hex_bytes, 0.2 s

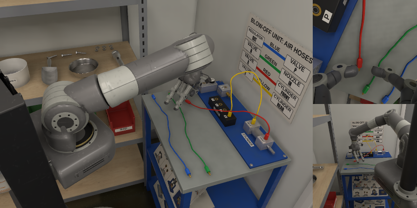R 165 819 1038, -4 100 -4, -71 -6 -70, 26, tips 0 -26 158, 30 125 157, 0 23 160, -30 124 157. Base. Camera 870, 1 64 77, 100 -1 0

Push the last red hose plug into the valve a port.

80F7AC878800800800D49800800800800800800800800800800800800800800800
